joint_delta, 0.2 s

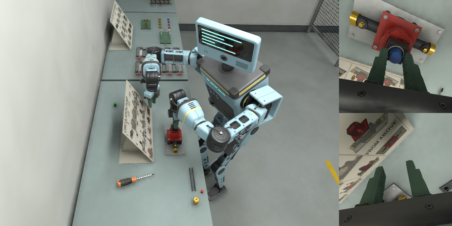R joints 105 49 -75 115 -92 100 124, 450 -221 123, 0 0 -100, -85 -52 1, 34. L joints 114 16 -83 105 91 -97 71, 422 13 142, 0 0 -100, 30 95 0, 25. Torso joints 428. Base. Camera 1012 868 1260, -38 -60 -70, -86 50 4

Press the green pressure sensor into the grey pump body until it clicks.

R509555520518524514466500 L527503527494534472497500 B500500500
